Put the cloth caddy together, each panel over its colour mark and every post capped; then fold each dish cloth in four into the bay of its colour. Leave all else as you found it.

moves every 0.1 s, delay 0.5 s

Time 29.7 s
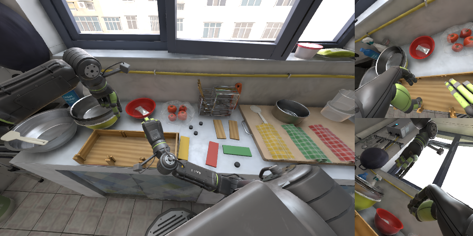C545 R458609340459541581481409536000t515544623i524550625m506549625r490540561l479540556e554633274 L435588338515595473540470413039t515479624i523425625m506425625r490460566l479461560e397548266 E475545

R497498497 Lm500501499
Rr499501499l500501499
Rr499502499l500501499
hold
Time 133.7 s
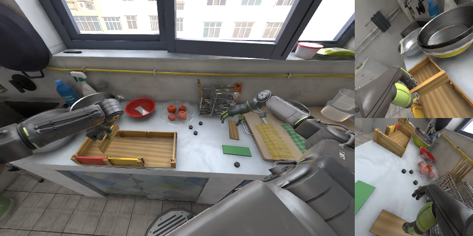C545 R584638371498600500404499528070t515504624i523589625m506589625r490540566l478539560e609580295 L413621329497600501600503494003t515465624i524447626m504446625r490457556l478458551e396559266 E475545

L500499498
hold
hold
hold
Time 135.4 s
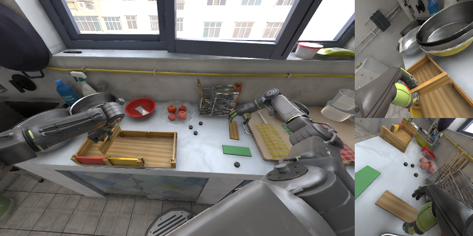C546 R593639374499600500403499524070t515504624i523589625m506589625r490540566l478539560e606582299 L413624329497600500600503495003t514465624i524448625m506446625r490457556l478458551e396560266 E475545

L500503498500497499500
L500504499
L499503499
L499502499
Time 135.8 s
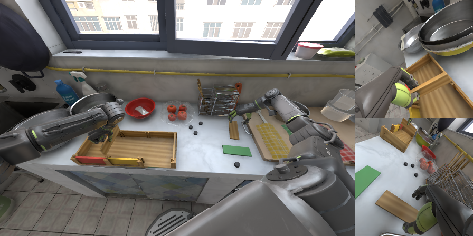C546 R593639374499600500403499524070t515504624i523589625m506589625r490540566l478539560e606582299 L412625329497600501600503503003t514465624i524448625m506446625r490457556l478458551e397562267 E475545

hold
hold
hold
Lt507472488i494519490m500509495
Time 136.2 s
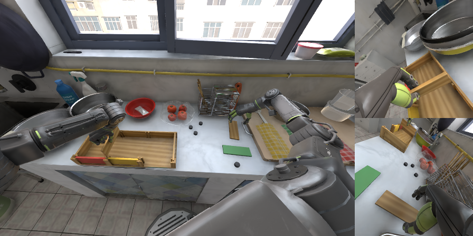C546 R593639374499600500403499524070t515504624i523589625m506589625r490540566l478539560e606582299 L413627329498600500600502505003t514465624i524448625m506446625r490457556l478458551e398563267 E475545

L500501499
L499502499
L499503499
L499503499
L500503499
L499503499
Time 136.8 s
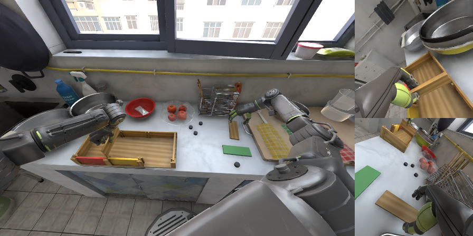C546 R593639374499600500403499524070t515504624i523589625m506589625r490540566l478539560e606582299 L413627329498600501600502505003t515465624i524448625m507446625r490457556l478458551e398563267 E475545

L499503499
L500503498
L500502498
Lt507473488m498508496
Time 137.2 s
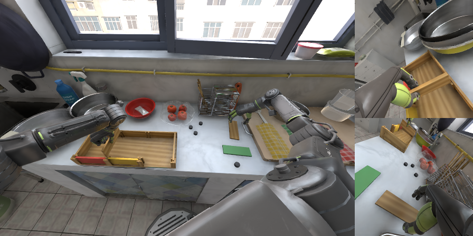C546 R593639374499600500403499524070t515504624i523589625m506589625r490540566l478539560e606582299 L412629329498600500600502505003t515465624i524448625m507446625r490457556l478458551e398564267 E475545

hold
hold
L500503497
L500506497
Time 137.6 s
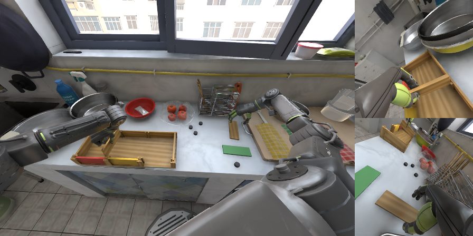C546 R593639374499600500403499524070t515504624i523589625m506589625r490540566l478539560e606582299 L412630329498600500600502505003t515466624i524448625m507446625r490457556l478458551e398565267 E475545

L499510497500499500500
L498513497e503504501
L499516497
R498499499500499500500 L499520497
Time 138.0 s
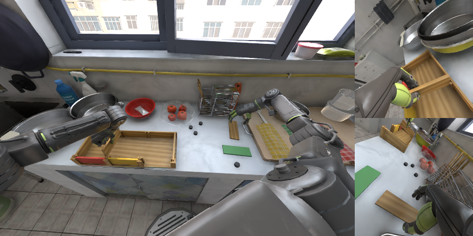C546 R593639374499600500403499524070t515504624i523589625m506589625r490540566l478539560e606582299 L412630329498600501600502505003t516465624i524448625m506446625r490457556l478458551e398565267 E475545

L499522497
L500521497t501471488i497512495m499511494
L500524497
L500526497
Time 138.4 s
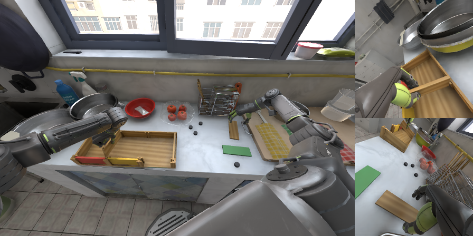C545 R593639374499600500403499524070t515504624i523589625m506589625r490540566l478539560e605582299 L412633330497600501600502506003t517466624i524449625m506447624r490457556l478458551e399567268 E475545

L500527497
R498499501 L501529497
L501529497
R498500501 L498501502500500500500
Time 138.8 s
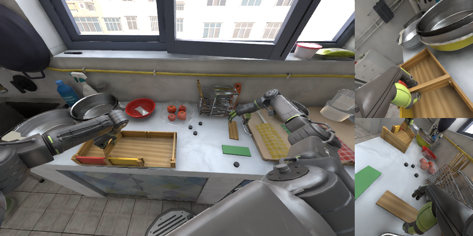C545 R593639374499600500403499523070t515504624i523589625m506589625r490540566l478539560e604582301 L411636331497600501600503505003t516468624i524450625m506448623r490457554l478458550e399568269 E475545

L498501502500500500500
R498499501
hold
hold
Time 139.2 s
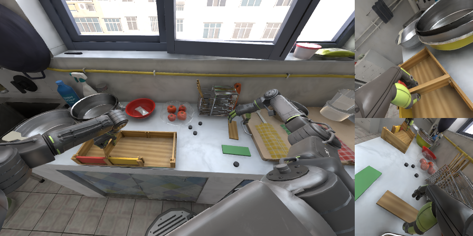C545 R593639374499600500403499523070t515504624i523589625m506589625r490540566l478539560e605582301 L411636331498600500600502505003t515469625i524452624m505450622r490457553l478458550e399569270 E475545

hold
L499500499
hold
L499499498t507470488m500510495
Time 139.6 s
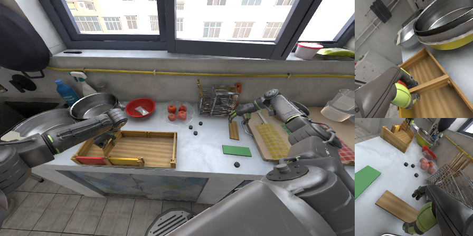C545 R593639374499600500403499523070t515504624i523589625m506589625r490540566l478539560e605582299 L411636330499600499600501504003t513468624i524451625m505449623r490457555l478458551e400568268 E475545

L499498498
L499497499503499500500
L499495499505499500500
L499494499506499499500
L500492498506499498500
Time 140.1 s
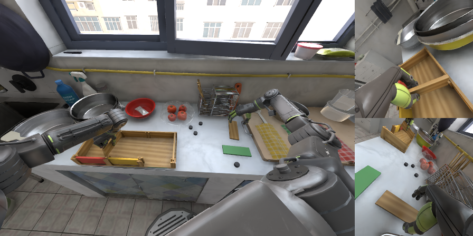C545 R593640374499600500403499523070t515504624i523589625m506589625r490540566l478539560e605582299 L411636330499600499600501504003t514468624i524451625m506449623r490457555l478458551e400568268 E475545

L499493498507498498500
L500494498507498498500
L500496498506499498500m498511493
L500496497506499498500
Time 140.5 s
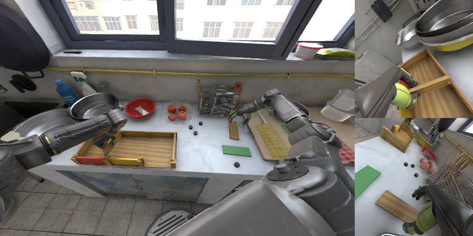C546 R593639374499600500403499523070t515504624i523589625m506589625r490540566l478539560e606582299 L412635330500600503600500505003t514468625i524451625m507449624r490457555l478458551e398568267 E475545

L500497497506499498500
L500497498505499499500t507470488
L500498498504499499500
L499498499
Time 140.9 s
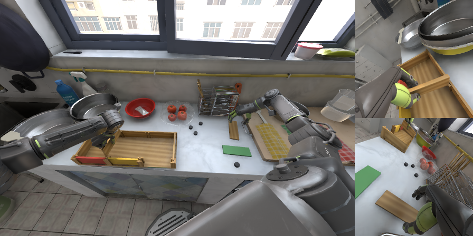C546 R593639374499600500403499523070t515504624i523589625m506589625r490540566l478539560e606582299 L412633330503599513600497507003t514468625i524451625m507448624r490457555l478458551e394567264 E475545

hold
hold
L500499498
L500500498500501500500
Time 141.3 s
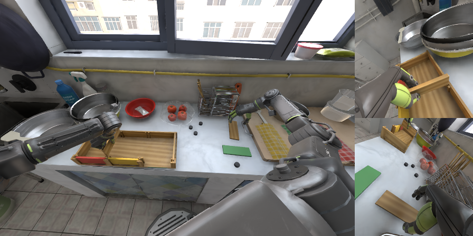C545 R593639374499600500403499523070t515504624i523589625m506589625r490540566l478539560e606582299 L412632330504598520600494508003t515467625i524450625m507448623r490457555l478458551e392568261 E475545

L500500498500502501500
L500501498501503501500i495513494m498512493
L500501498501504501500
L500501498501503501500
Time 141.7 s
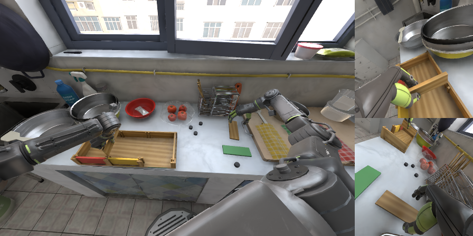C546 R593640374499600500403499523070t515504624i523589625m506589625r490540566l478539560e606582299 L412632330504598521599494508003t516467625i525449625m507448623r490457555l478458551e392568261 E475545

L500500498501502501500
L500501498500501500500
hold
hold
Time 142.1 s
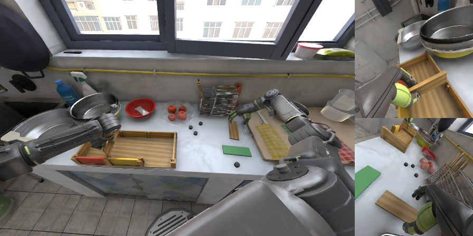C546 R593640374499600500403499523070t515504624i523589625m506589625r490540566l478539560e606582299 L412632330504598521600495504003t516467625i522449625m507449623r490457555l478458551e391568261 E475545

hold
Lt504472489i498515493
hold
hold
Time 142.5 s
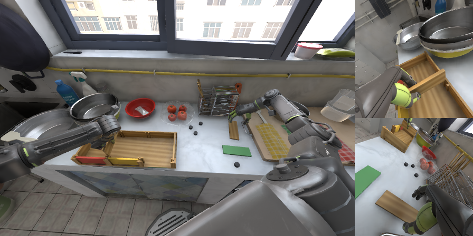C545 R593640374499600500403499523070t515504624i523589625m506589625r490540566l478539560e606582299 L412632330504598522600496502003t517467625i522448625m507449623r490457555l478458551e391568260 E475545

Li496513493
hold
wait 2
Lt503472489i500515494m498512493
L499500498500500500500
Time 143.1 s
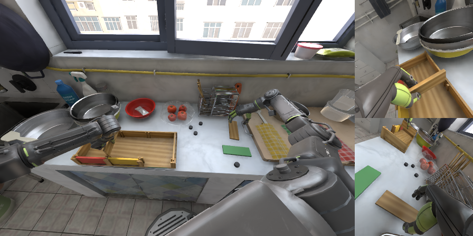C545 R593640374499600500403499523070t515504624i523589625m506589625r490540566l478539560e606582299 L412632330504598522600496502003t517467625i524449625m507449623r490457555l478458551e391568260 E475545

L499500499500501500500i498513494
L499500500500502500500t501471488i494509496m499511494
L499500499499503500500e501496502
L499500498499504500500i496511495m500509494
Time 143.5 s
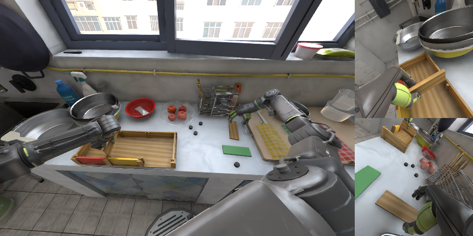C545 R593640374499600500403499523070t515504624i523589625m506589625r490540566l478539560e606582299 L412632330504598522600496502003t517467625i522448625m507449623r490457555l478458551e391568260 E475545

L499500498499504500500i496513494m502508495
L499499499499504500500
L499499499499504500500t501473489m501510495
L499499499499504500500
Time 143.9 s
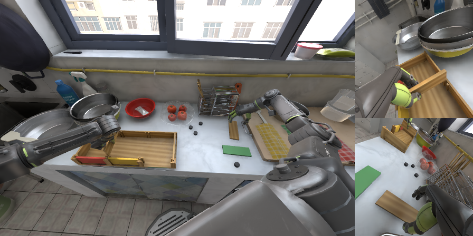C545 R593640374499600500403499523070t515504624i523589625m506589625r490540566l478539560e606582299 L412632330505598521600496499003t517467625i524448625m503450623r490457555l478458551e391567260 E475545

Li497515493m499511494
Lm497512492
hold
Lt501473489i500517492m500510494
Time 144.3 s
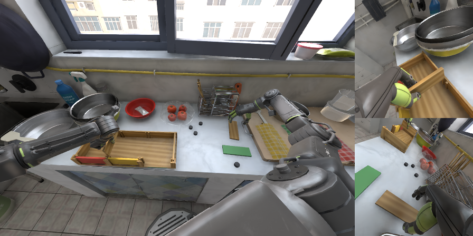C545 R593640374499600500403499523070t515504624i523589625m506589625r490540566l478539560e606582299 L412632330506598520600496494003t517466625i523448625m505449623r490457555l478458551e390566259 E475545

hold
L499499499
L499498499t500473489i498513494m496513492
L499496499
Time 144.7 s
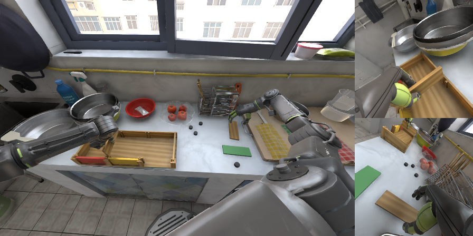C545 R593640374499600500403499523070t515504624i523589625m506589625r490540566l478539560e606582299 L412632330506598519599496491003t516466625i519448625m505450623r490457555l478458551e390566259 E475545

L500494499i497512495
L500494499
L499495499
hold
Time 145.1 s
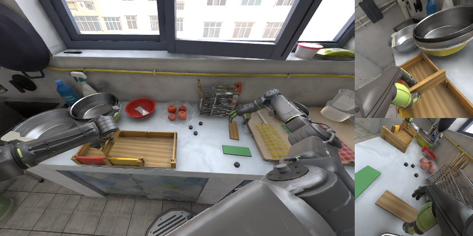C546 R593640374499600500403499523070t515504624i523589625m506589625r490540566l478539560e606582299 L412632330506598519599496491003t517467625i523449625m508449623r490457555l478458551e390566259 E475545

hold
hold
L500499498
L501501498500501500500
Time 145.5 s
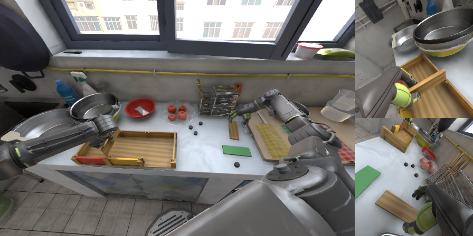C546 R593640374499600500403499523070t515504624i523589625m506589625r490540566l478539560e606582299 L412631330506598519599496491003t516467625i523448625m507449623r490457555l478458551e389565259 E475545

L501502498
L500503498
L500503499501500500500
L500504499
L500504499
L499503499501500500500
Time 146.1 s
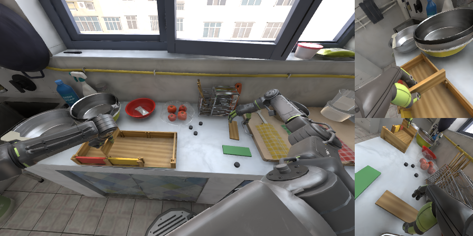C546 R593640374499600500403499523070t515504624i523589625m506589625r490540566l478539560e606582299 L412631330506598518599496490003t516467625i523448625m507449623r490457555l478458551e389566259 E475545

L499503499
L499503498501500500500
L499503499501500500500
L499502499
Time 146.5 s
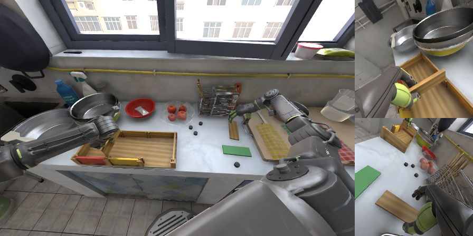C546 R593640374499600500403499523070t515504624i523589625m506589625r490540566l478539560e606582299 L412633330506598519599496490003t516467625i523448625m507449623r490457555l478458551e389567259 E475545

hold
hold
hold
L499499499
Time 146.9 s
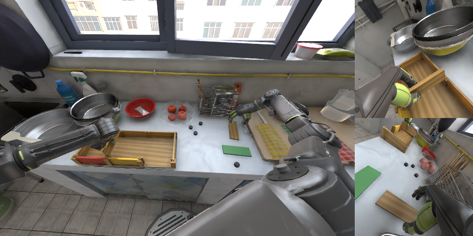C545 R593640374499600500403499523070t515504624i523589625m506589625r490540566l478539560e606582300 L412634330506598520599496490003t516467625i523448625m507449623r490457555l478458551e389568259 E475545

L499498499499500499500t499473489i498512494
L499497499498500499500
L500498499498500499500
L500498499497500499500i497510496
L500499499497500500500
L501500499497500500500
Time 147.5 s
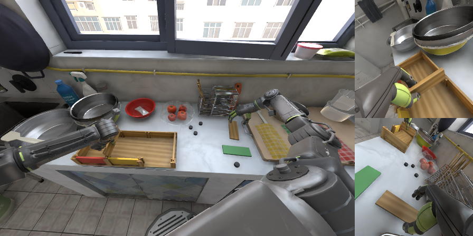C545 R593640374499600500403499523070t515504624i523589625m506589625r490540566l478539560e605582299 L412635329506598520599496490003t516467625i523448625m507449623r490457555l478458551e389568258 E475545

L501501500
L500501500499500499500
L500500499499500500500
L500500499499500500500
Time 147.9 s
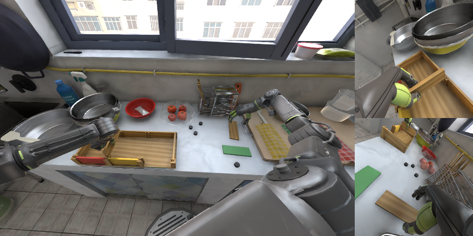C545 R593640374499600500403499523070t515504624i523589625m506589625r490540566l478539560e606582299 L412634329508598516599494491003t516467625i525448625m507449623r490457555l478458551e390568259 E475545

L500501499499500500500
L500501500
L500501500499501500500
hold
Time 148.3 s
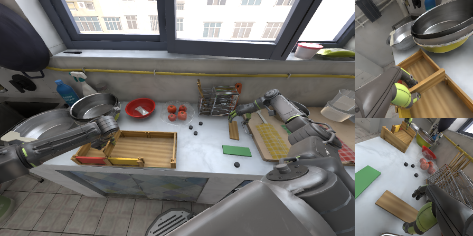C546 R593640374499600500403499523070t515504624i523589625m506589625r490540566l478539560e606582299 L412635330508599514599493491003t516467625i525448625m507449623r490457555l478458551e391568260 E475545

hold
hold
L500501499
L500504499
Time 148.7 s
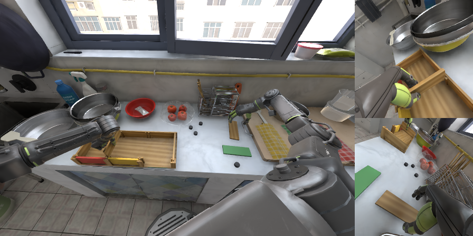C545 R593640374499600500403499523070t515504624i523589625m506589625r490540566l478539560e606582299 L412636330508599512599493491003t516467625i525448625m507449623r490457555l478458551e391568261 E475545

L500507499e503501503
L501509499
L500510499
L500511499
L500510499
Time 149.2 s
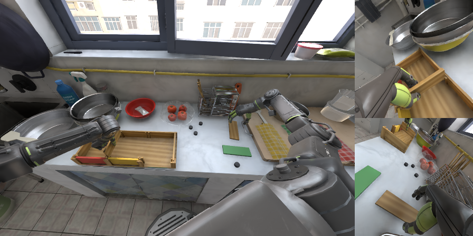C545 R593640374499600500403499523070t515504624i523589625m506589625r490540566l478539560e606582299 L412637330508599512599493491003t516467625i525448625m507449623r490457555l478458551e392569261 E475545

L500510499
L500509499t501473489i496511495
L500507500
L500504500
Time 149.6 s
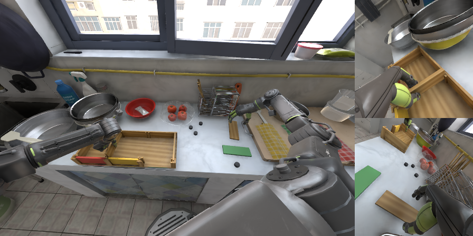C545 R593640374499600500403499523070t515504624i523589625m506589625r490540566l478539560e606582299 L413641330508599512599493491003t516467625i525448625m507449623r490457555l478458551e392570261 E475545

L500503499i497512495
L500503499
L500503499
hold
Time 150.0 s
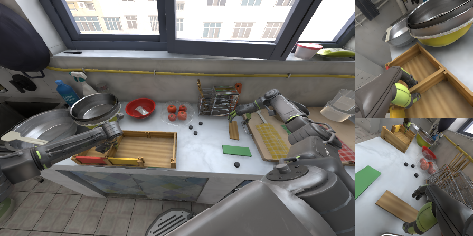C545 R593639374499600500403499523070t515504624i523589625m506589625r490540566l478539560e606582299 L413645330508599512599493491003t516467625i524448625m507449623r490457555l478458551e393573261 E475545

hold
R499499499 L500502499t500486496i498506498m498506497
L500501499t500499500i500499500m500501500
Lt500502500i500498500m501498500
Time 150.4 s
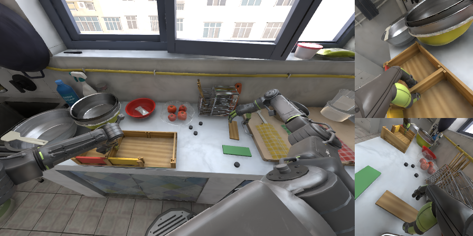C545 R593639374499600500403499523070t515504624i523589625m506589625r490540566l478539560e606582300 L412646330508599512599494490003t516467625i524448625m507449623r490457555l478458551e393573262 E475545

L500500499t500504500i500496500m501496500
Lt500509499i500488500m501488500r500501502l500501501
Lt500512499i500482499m501482501r500502506l501502505
Lt500506500i500486500m499485502r500501505l500501504
Lm498492502r500502504l501502504
Lr500501505l500501504
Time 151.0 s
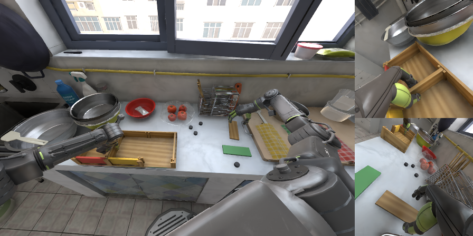C546 R593640374499600500403499523070t515504624i523589625m506589625r490540566l478539560e606582299 L413647330508599512599493490010t515471625i524445626m508446623r490457555l478458551e394573261 E475545

Lt500499500l501501504
L500498499r500499504
L500496498r500500503
L500490498r500500503
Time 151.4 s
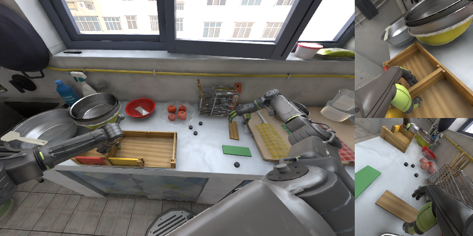C545 R593640374499600500403499523070t515504624i523589625m506589625r490540566l478539560e606582299 L413647330508599512599493490034t515479625i524429625m507429625r490459561l478460555e393573261 E475545

L499483499
L499478499500501500500r499500500e497485501
L501474498499502500500r500500499
L504473499498505499500
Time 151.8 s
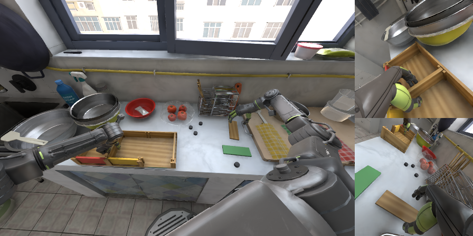C545 R593640374499600500403499523070t515504624i523589625m506589625r490540566l478539560e606582299 L413646330508599512599493490034t515478625i524429626m506429625r490460565l479461559e393573261 E475545

L506473501498509498500
L507474502497513498500
L509475502497515498500
L511476503497516498500
